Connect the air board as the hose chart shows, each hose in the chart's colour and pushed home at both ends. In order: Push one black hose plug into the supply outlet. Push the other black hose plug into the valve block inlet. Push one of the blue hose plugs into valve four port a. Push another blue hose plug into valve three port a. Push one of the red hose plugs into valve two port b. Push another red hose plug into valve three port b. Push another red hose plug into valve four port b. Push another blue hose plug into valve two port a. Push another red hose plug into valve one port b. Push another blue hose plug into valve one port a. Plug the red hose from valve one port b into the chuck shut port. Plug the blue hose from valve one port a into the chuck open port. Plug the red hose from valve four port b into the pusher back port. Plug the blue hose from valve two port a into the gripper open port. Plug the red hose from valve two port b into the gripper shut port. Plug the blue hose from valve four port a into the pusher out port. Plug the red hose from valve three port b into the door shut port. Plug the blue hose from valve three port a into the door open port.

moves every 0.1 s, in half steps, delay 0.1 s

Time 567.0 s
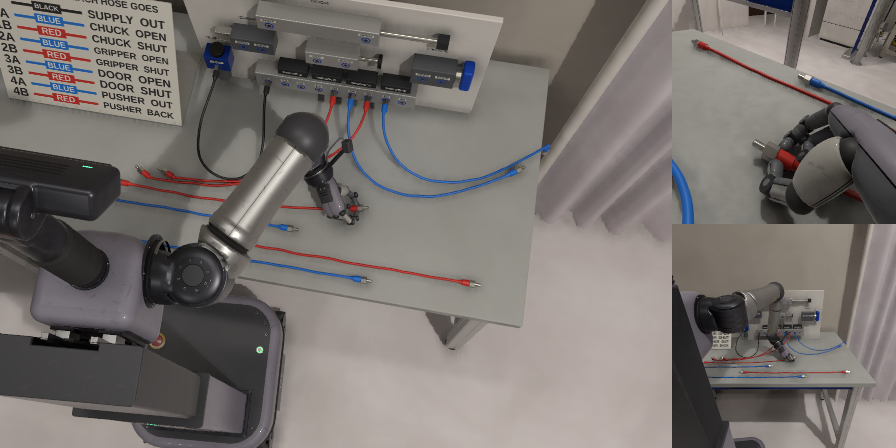C572 R508873381563577499499499400003t515526591i515547592m506537553r491534551e483773378

R509444505500474500500t500503499i500497499m500500501r500501498
R512444507499470502500m500500503r500501499
R514446511499466502500r500501500
R514448511499464502500r500500501
R513456510499468502500
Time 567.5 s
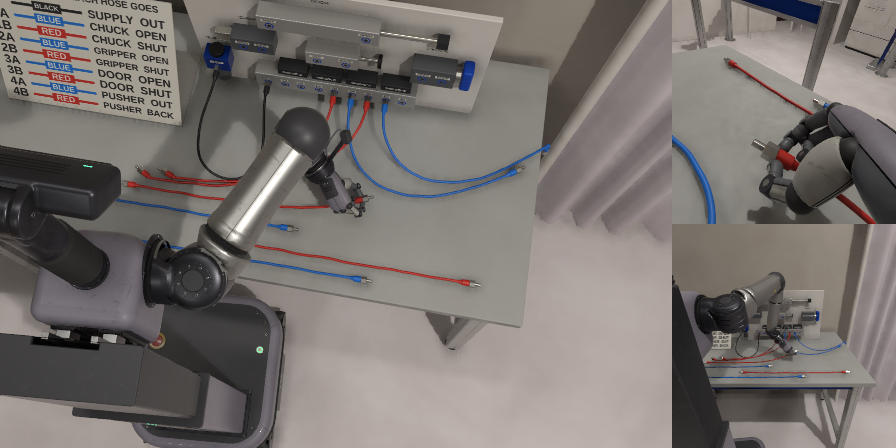C572 R511861384561578513522499403004t514526591i515548592m506537555r491535549e483760375

R509466508499474502500
R507478504499484502500
R502488501500492500500m500499501r500500501
hold
hold
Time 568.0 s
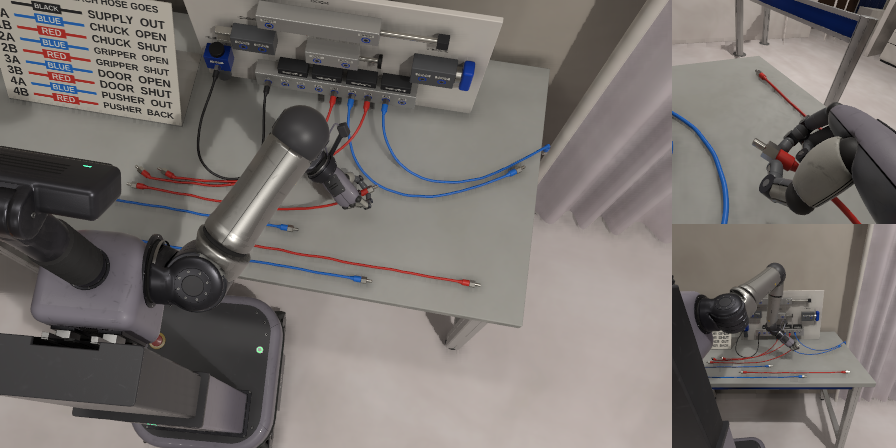C572 R513856385558579520534499406004t514526591i515548592m506537556r491535550e483755372

R499498502500498500500
R503496507501492503500
R509492512502486508500
R519486518504476512500
R525482524505468515500
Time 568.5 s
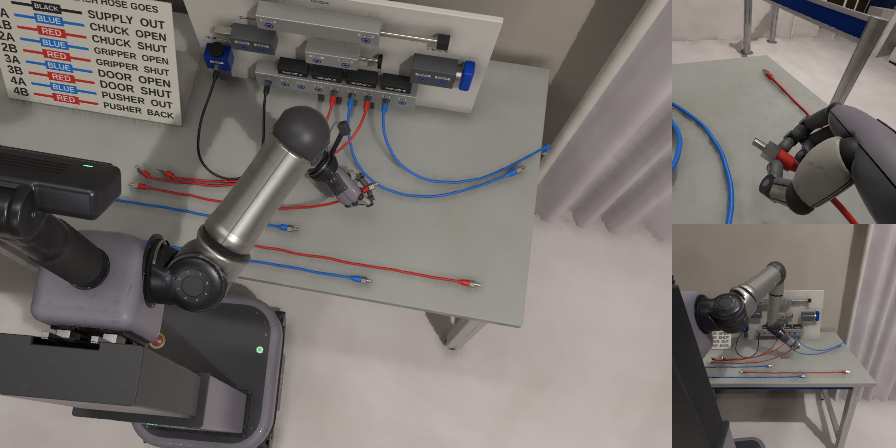C572 R514855387553581525541502409004t514526591i515548592m506536556r491535551e484753370

R528480531506464517500
R527478533506462517500
R528478535506462517500
R528480535504462516500i501496498
R529482538504462516500
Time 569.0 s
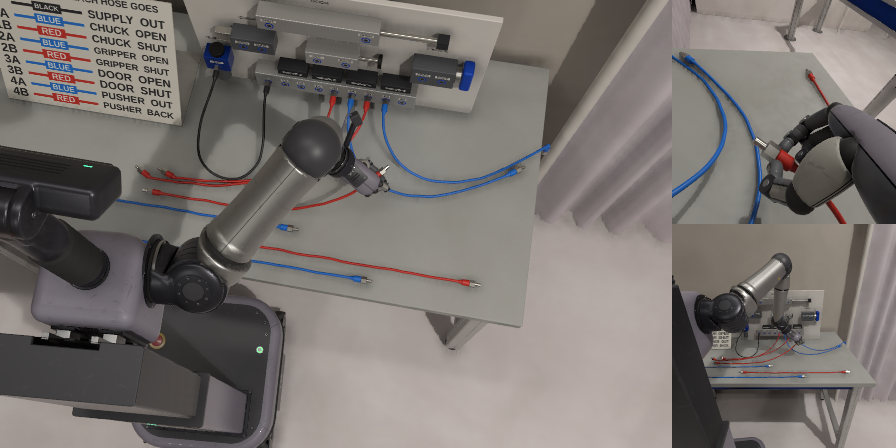C572 R520851395532585541564512424004t514526591i515548592m506536556r491535551e489747361

R526486539506462517500
R526490543506462517500
R523494547506462517500
R521496550505462519500
R518498552505462519500
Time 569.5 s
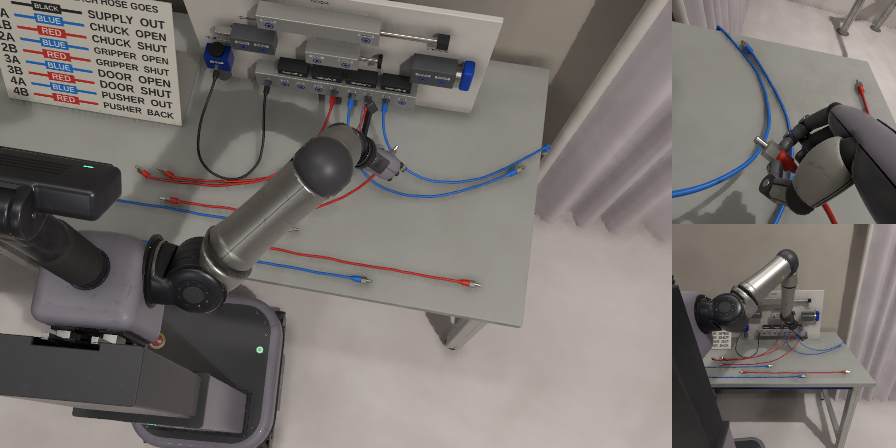C572 R525850405507586550580525446004t514526591i516548592m506536556r491535551e493746354

R519498553505462519500
R521500554506462517500t501505498
R519512558506464517500r500500499
R515526560505466515500t501506498i501495498m500501499r500500498
R510540564505468515500i501494497m500501498
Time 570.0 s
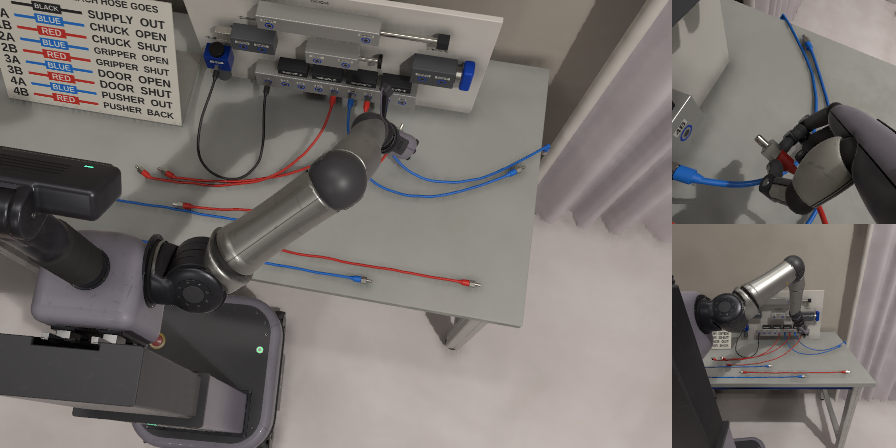C572 R529852418481584551588538470003t515526591i516548592m506537556r491535550e499754352

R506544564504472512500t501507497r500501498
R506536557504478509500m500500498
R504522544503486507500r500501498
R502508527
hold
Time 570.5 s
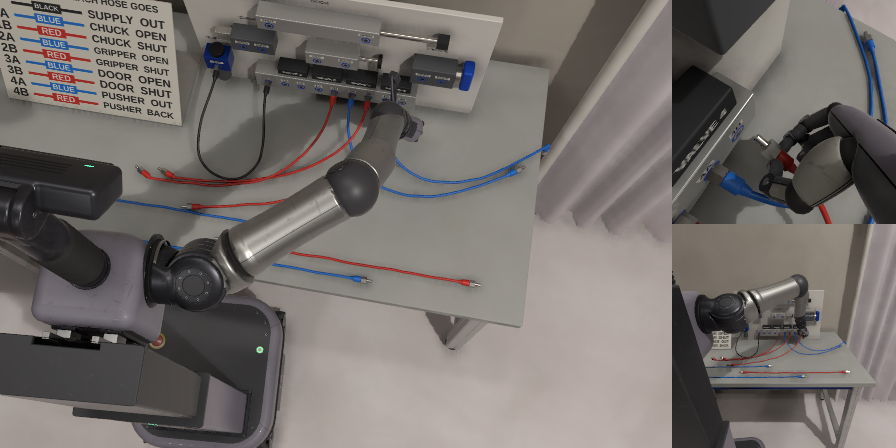C572 R530859429467581549588545485003t515527591i516548592m506537554r491536547e503768354

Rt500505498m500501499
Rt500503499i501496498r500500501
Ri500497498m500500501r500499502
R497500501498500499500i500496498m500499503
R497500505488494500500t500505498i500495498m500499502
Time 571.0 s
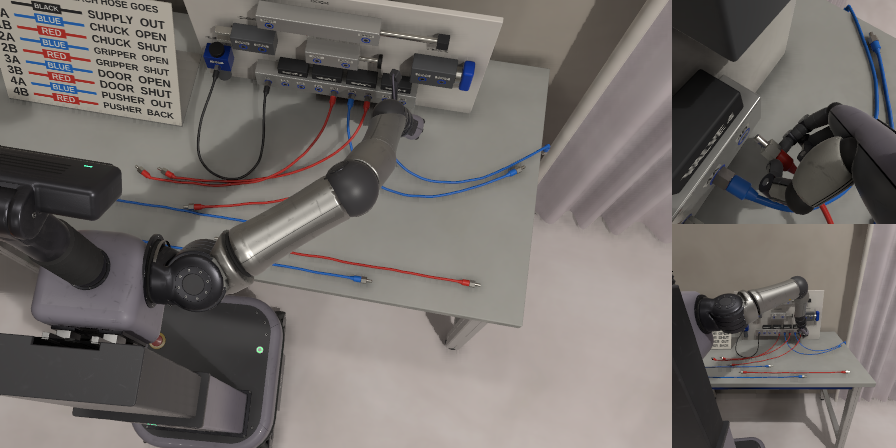C572 R530859430467581549588545485004t515526591i515548592m506537554r491535548e503768355

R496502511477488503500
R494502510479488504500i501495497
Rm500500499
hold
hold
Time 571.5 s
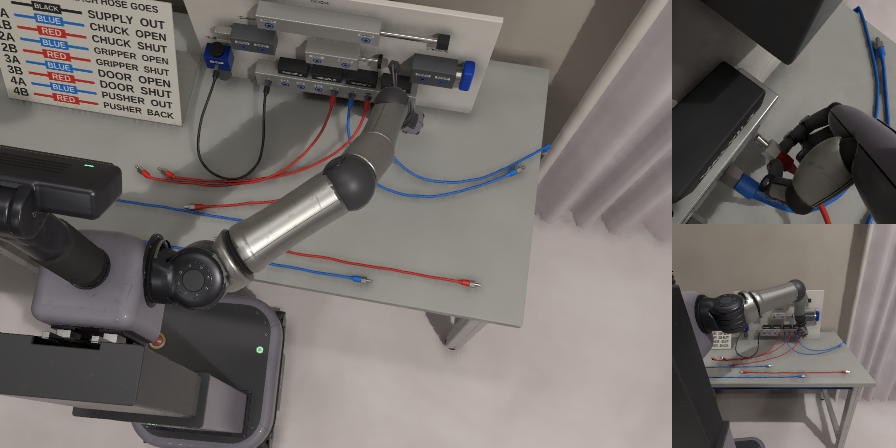C572 R529860431463585538588545485003t515526591i515548592m506537554r491535549e501771358

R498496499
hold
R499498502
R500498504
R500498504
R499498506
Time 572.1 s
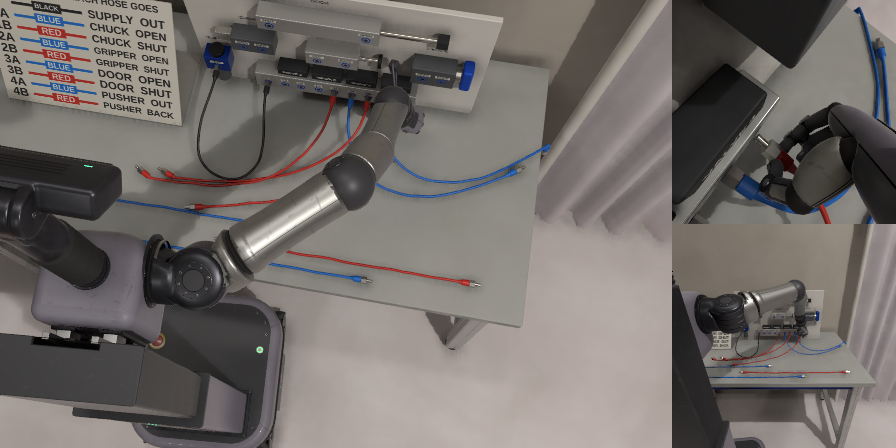C572 R530860432463585538588545485003t515526591i515548592m506537554r491535549e501772358

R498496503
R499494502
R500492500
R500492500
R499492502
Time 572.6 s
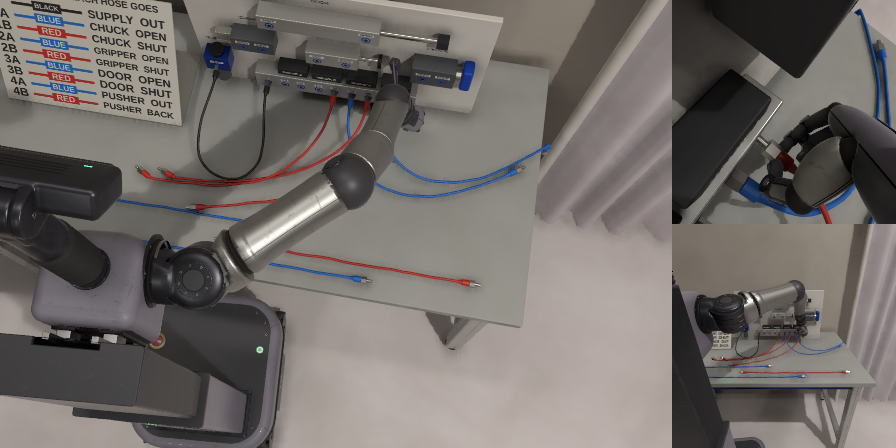C572 R530859432463585538588545485003t515526591i515548592m506537554r491535549e501772359

R499492502
R498492503t500506497i501494497r500501499
R498492503t500507497i501493497m500501499
R499492506t501508497i502492496
Ri502491495r500500499
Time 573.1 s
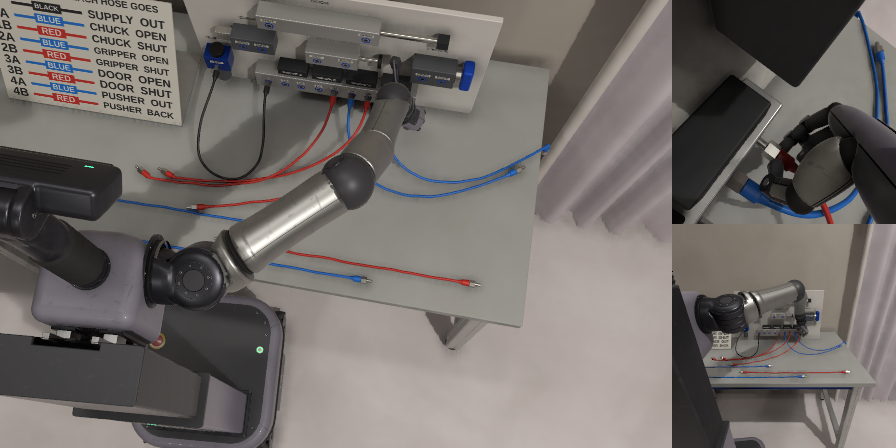C572 R530858433463585538588545485003t515527590i515548592m506538553r491536548e501772359

R498494508t501509496i502490494
hold
hold
R497496505500500500500
hold
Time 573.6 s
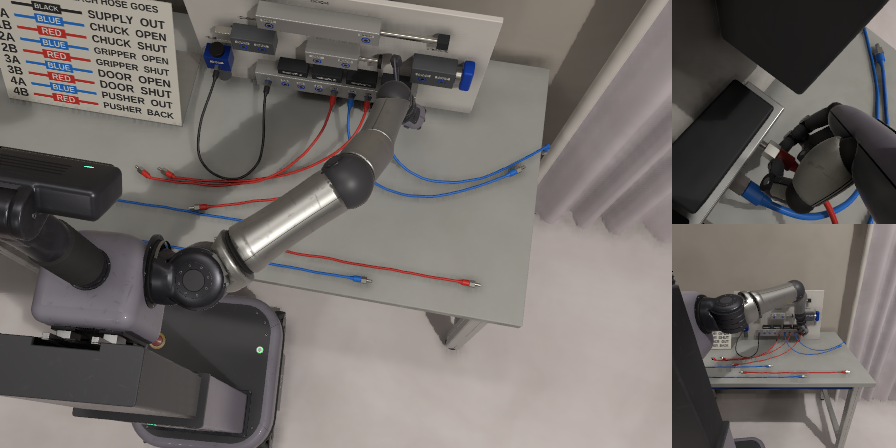C572 R530858433463585538588545485003t515527590i515548592m506538553r491536547e501772359

hold
hold
hold
R497498505t502513494i503486492
R498498508t502514493i503485491
R497498510
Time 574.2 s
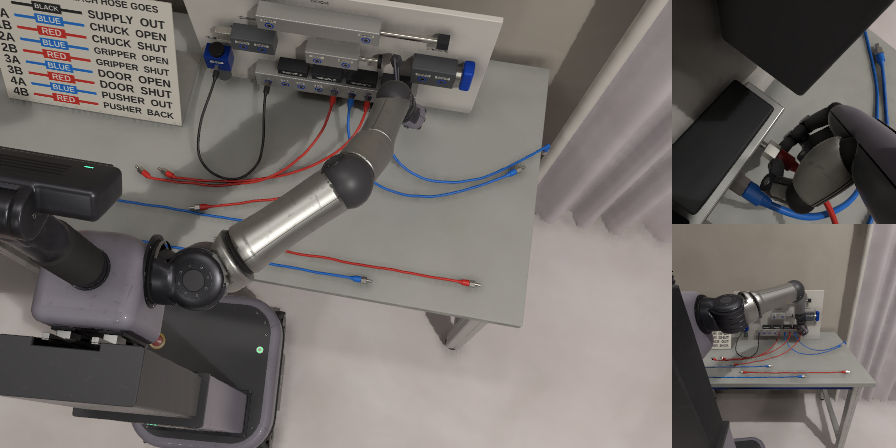C572 R530858433463585538588545485002t514528590i515548592m506538553r491536547e501772359

R498498511
R497498512502500508500
R497496512502498515500
R497494512503500507500
R495496513501498491500
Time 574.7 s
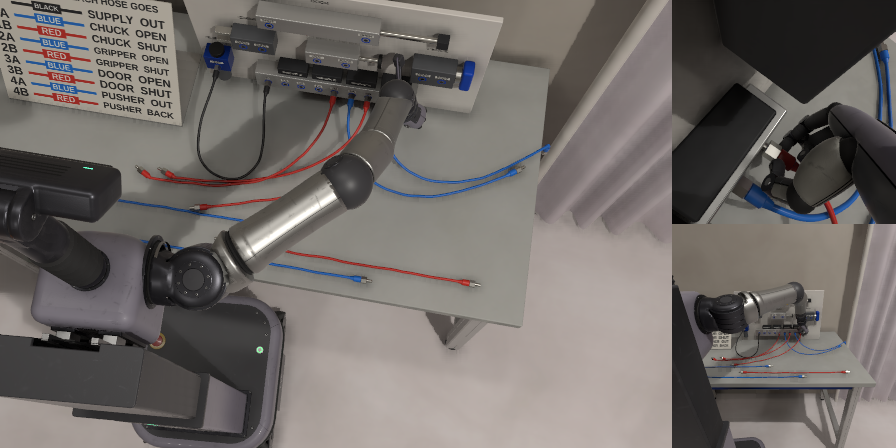C572 R531859434459583538586550485002t513528590i515548592m506538553r491536547e501775359

R494496515497500477500
R494496515497500477500
R495496516499500490500
R495496516503498507500
R496496514503498511500
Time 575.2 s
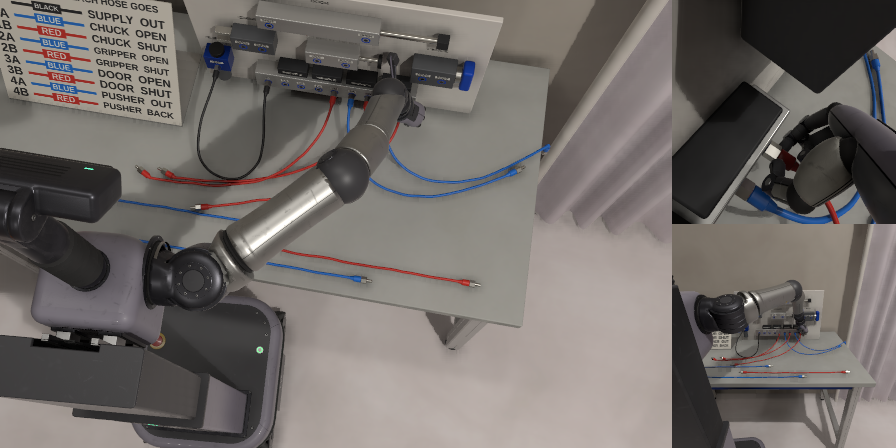C572 R531859435468587537590540484002t513528590i515548592m506538553r491536547e499773362

hold
hold
hold
R496496511503500511500t504515492i504484489
R495496513504500516500t504516491i504483488
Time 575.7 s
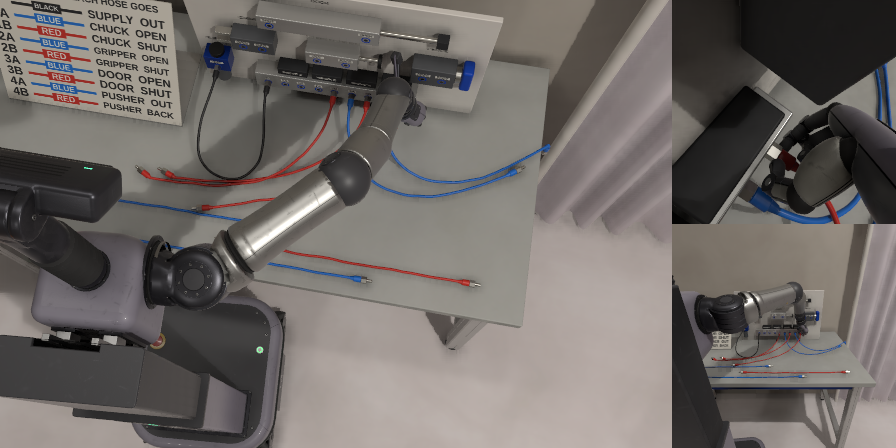C572 R531859435463585538588546484002t514528590i515548592m506538553r491536547e500774361

R496496514502498508500
R496496514500498493500
R496494514501498487500
hold
hold
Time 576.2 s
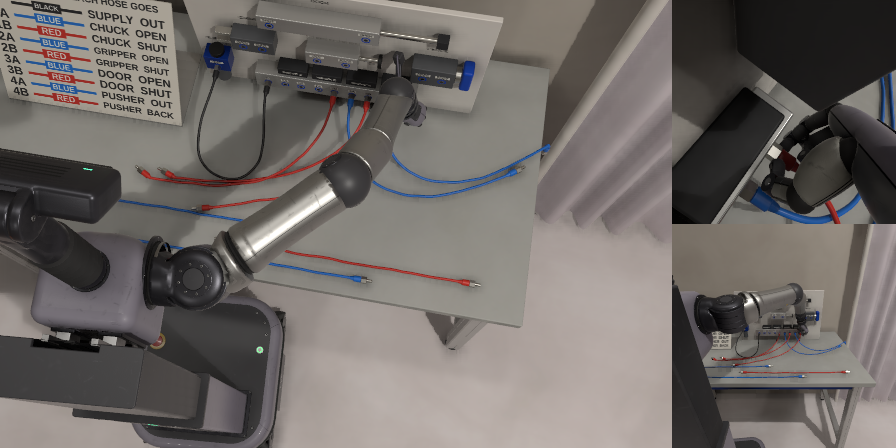C572 R531859435463585538588545485002t514528590i515547592m506538553r491536547e500774361

hold
hold
R496496507
R496496500500500500500t503513494i503487492
R497496498t501504498i501495498
R495494497501500498500t500499500i500501500
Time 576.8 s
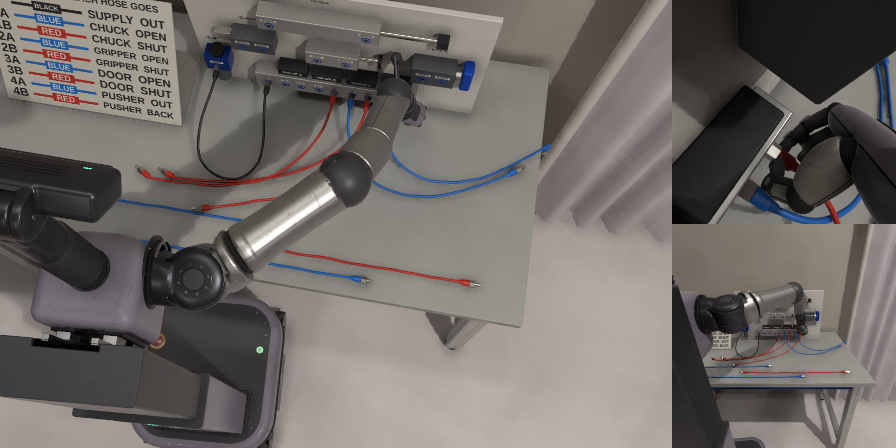C572 R531859435463585538588545485002t514528590i515548592m506538553r491536547e500773360

R494488494508502491500t500498500i500502500
R493482489516506484500t500497500i500502499e497456489
R491480483521510480500t500496500i500503499
R491482480522512478500t500496500i499507499m500499504r500499504
R491486480521512480500i499506499m500499506r500498505e467442520
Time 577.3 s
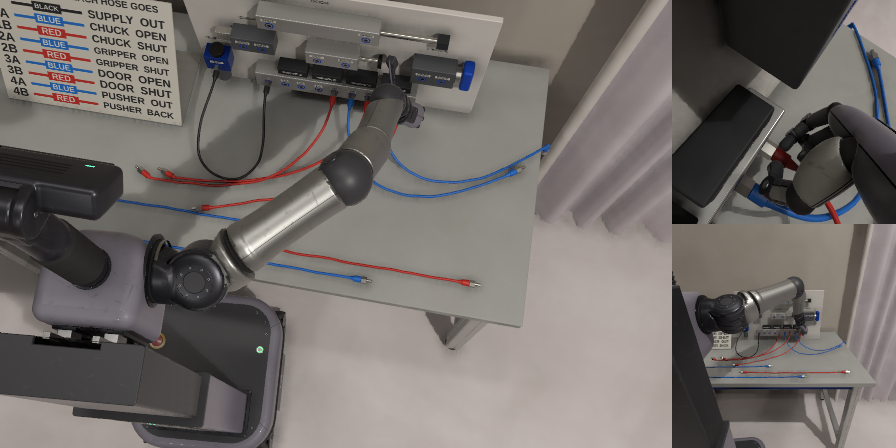C572 R530856433473584547591538485009t514524590i515553592m506538553r491536547e498764359

R492490481520510482500i499504499m500499506r500498506
R495494485i500501500m500500505r500499504
Ri500499500r500500503e487488511
R498498496503502499500m500500502r500500502
hold
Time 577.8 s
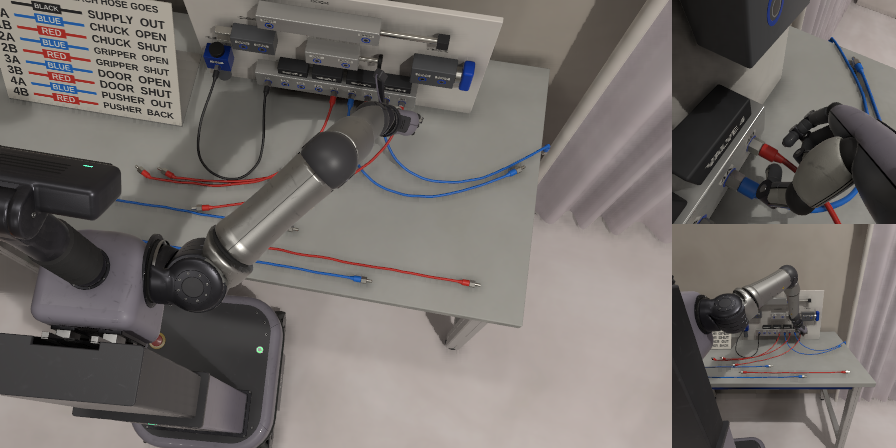C572 R530855431484580557594531484012t514522590i514557591m506537561r491534554e494758363

hold
R498498499
R498496496
R495484485
R490472473498504499500
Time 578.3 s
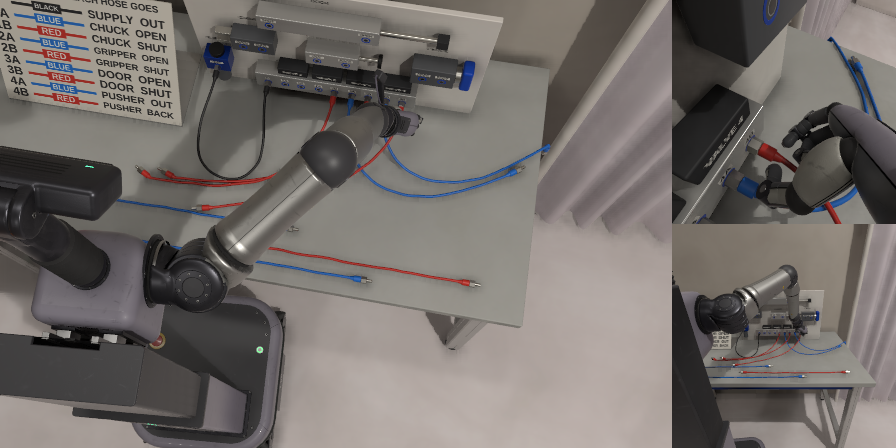C572 R529853430484580558594531484012t514522590i514557591m506537562r491534555e494757362

R471468459498516496500
R452472452496528495500
R440478448495536492500
R437480449493540491500t500499500i500501500
R437482449493540491500
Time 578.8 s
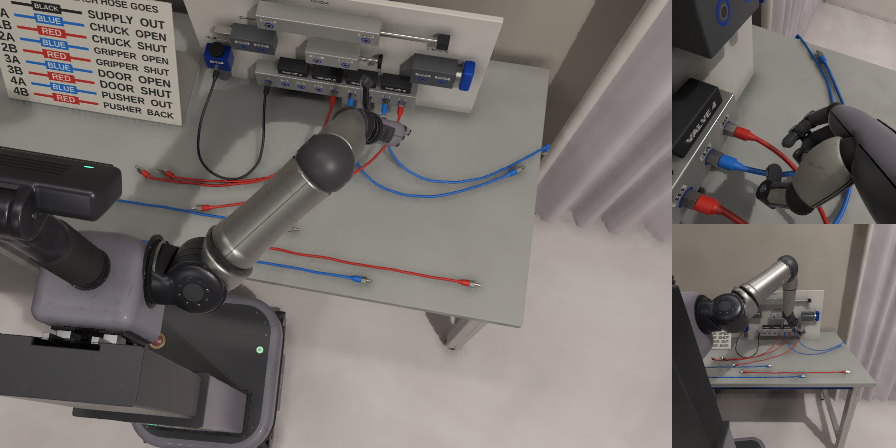C572 R521848420498582557590526465012t514522590i514557591m506537562r491534555e492749358

R435482449493542491500
R436484448493542491500
R437486449492542493500
R436492448492542493500
R430500446492542493500
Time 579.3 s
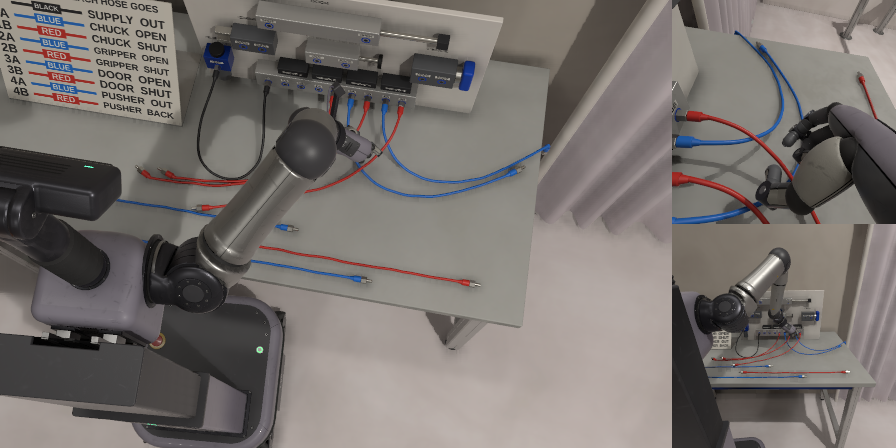C572 R508845409520584550576519437013t514521590i514558591m506537562r491534555e485743362

R423508445493542491500
R419514445493540491500
R418516446495540492500
R419516445494542494500
R419514445494542494500
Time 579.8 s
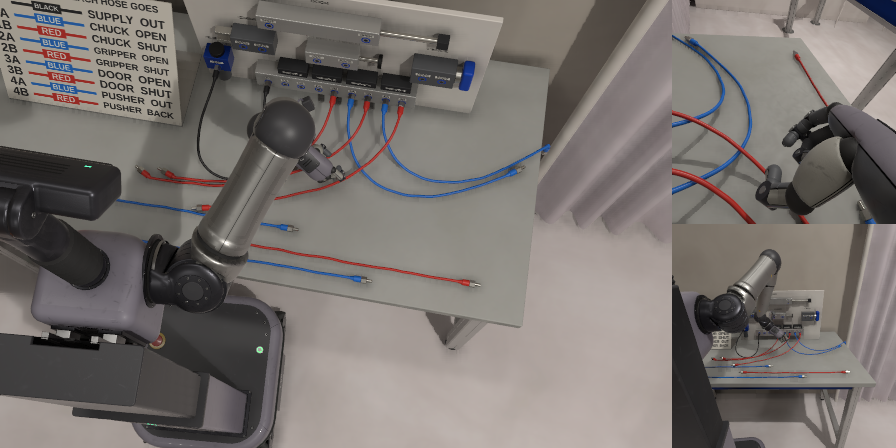C572 R492848397539584538553512416013t514521590i514558591m506537562r491534555e477745370

R419514445492542493500
R419514445492540493500
R419518445492540493500
R422528444494540494500
R424538443495540492500
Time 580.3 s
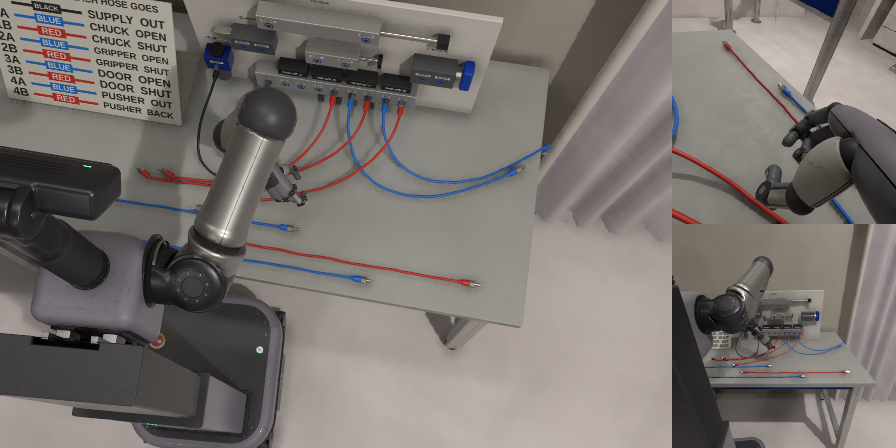C572 R474852384553583519526506404013t514521590i514558591m506537562r491534555e469751379

R432550443494540494500
R439560445494538494500
R454566452494538494500
R472566460494536494500
R494554475496532495500
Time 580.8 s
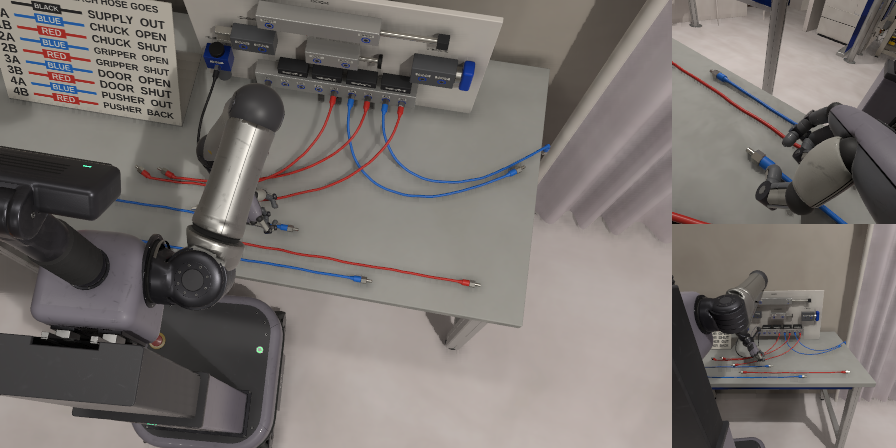C572 R463866372560580497494500400013t514521590i514558591m506537562r491534555e464765387

R507538488498524496500
R509520496499514497500
R505508499
hold
hold
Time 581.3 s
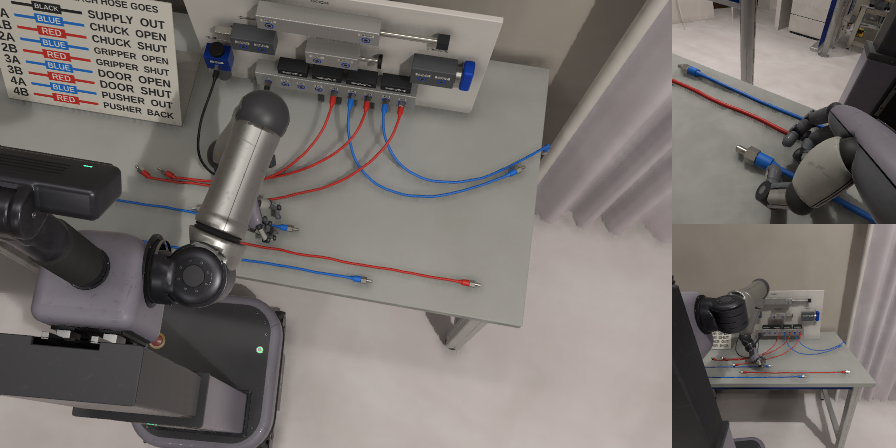C572 R464870371561579491486500401013t514521590i514558591m506537562r491534555e466771387

hold
R513508498500504500500
R525518496500510500500
R528522496
R519520495
R508514498
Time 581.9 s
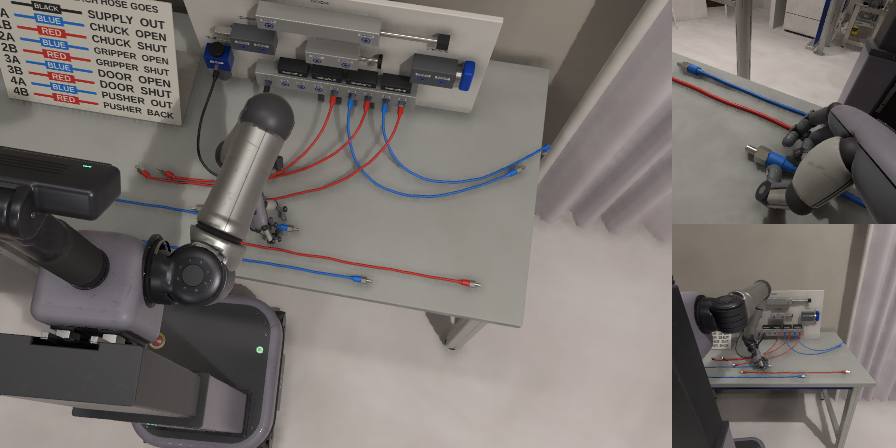C572 R468873370560579488482500402013t514521590i514558591m506537562r491534555e469773386

R501510498500500500500
R498506499
Rm500500501
Rr501500501
Rt500505500i500495500r500500501
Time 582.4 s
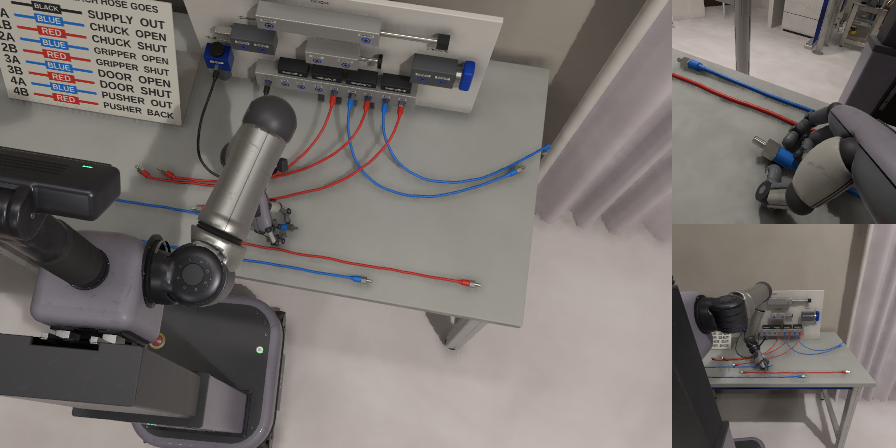C572 R469875370560579488481500402013t514521590i514558591m506536561r492534554e469774386

hold
Ri501495500
Ri501495500
Ri501495500
Rt500497500i500495500
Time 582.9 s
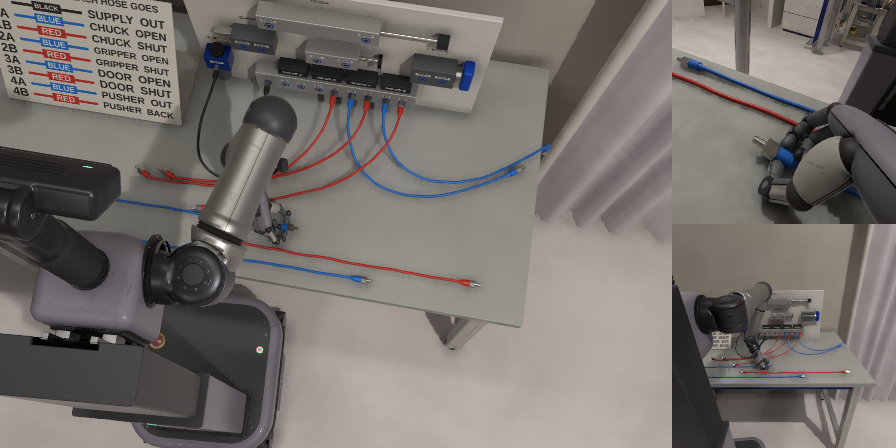C572 R469875370560579488482500402005t514526590i515551591m506536561r491533555e469774386

Ri500495500
Rt501503499i501496498
Rt501510497i501493496m500500498r500501498
Rt502514494i502490493r500500498
Rt502513494m500500497r500500498
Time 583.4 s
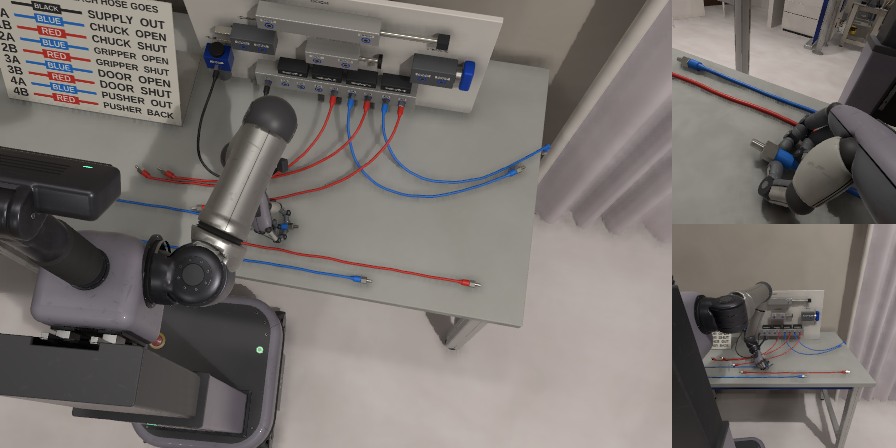C572 R469875370560579488481499402003t514526590i516547591m506537561r491534554e469774386

Ri502490494m500500497r500500498
hold
Rt501512495m500500497r500500498
Ri502489494r500500498
hold
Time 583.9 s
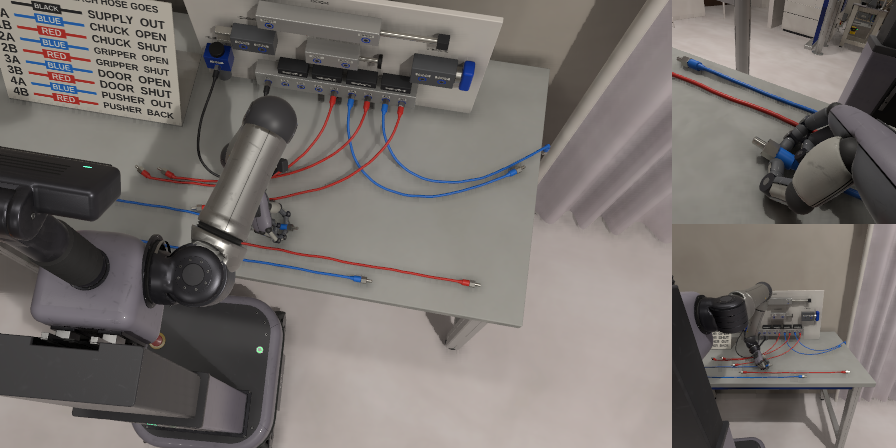C572 R469875370560579488482499402002t515527590i516547591m506537556r491534552e469774386

R500492500t501513494m500500498r500500498
R498476499
R497452501499496497500t501511495i500490495m500500498r500501498
R495430504497486493500t501507497i499494497m500501498r500501498
R493416508495478492500t502506498i498495498r500501498
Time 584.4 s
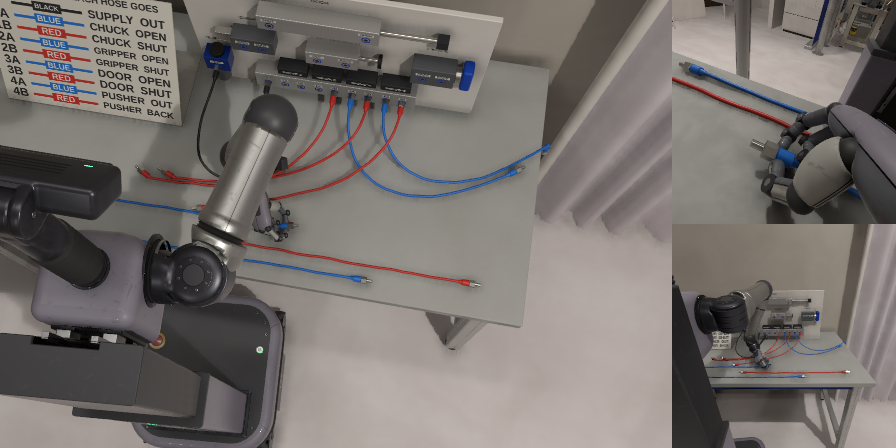C572 R469870370560579489483499401002t513527590i520547591m506537554r491535549e469769386

R493410508494474490500t502507497i497494497
R492414509494472490500t502508497i501492496r500501499
R495422513494470490500t502510496i502491495
R497438524495468492500t502511495i502490494
R504458537494464494500t501507497i500493496
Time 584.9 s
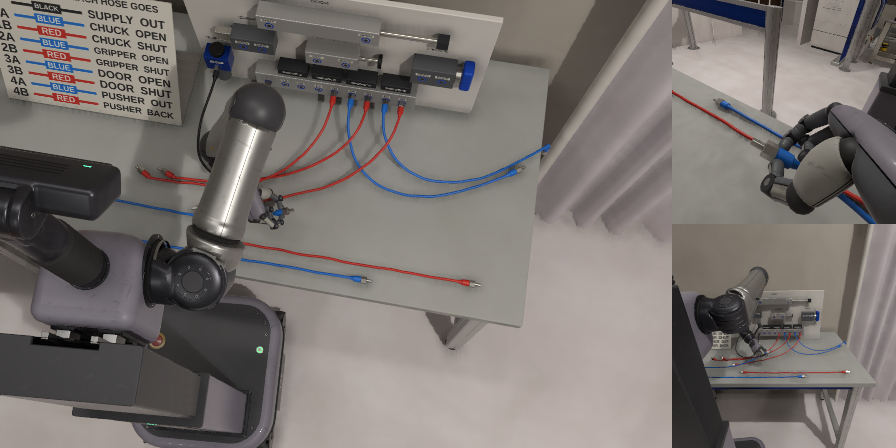C572 R468852373567575500504496400003t514527590i516548592m506538552r491536547e464755383

R507474546494462494500t501506498i501494497
R510484550494460494500
R509486552494460494500
R510488550494460494500
R509488552494460494500
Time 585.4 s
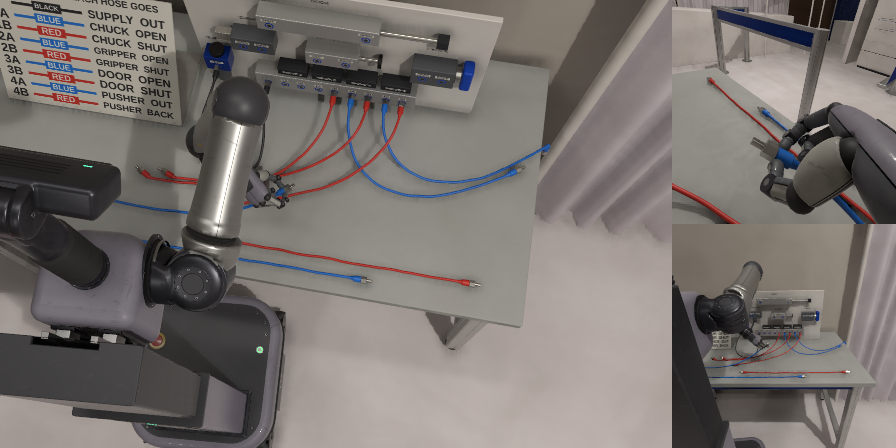C572 R470846384567572516532491406003t514527591i516548592m506538552r491536547e458753384

R509488552494458494500
R509490555491460495500
R513494557489460496500
R515500560487462499500
R517506561484462500500
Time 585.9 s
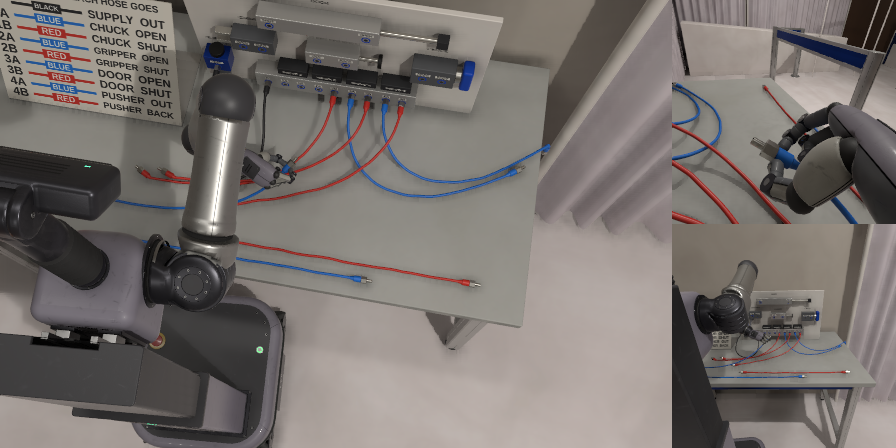C572 R472845397562572531558484420003t514527591i516548592m506538552r491536547e454752384

R517510561481464500500
R517512561479464499500t501507496i500493496
R517512561479464499500
R516514563479464499500t501509496i501492496
R518514564479464499500t501510496i502491495
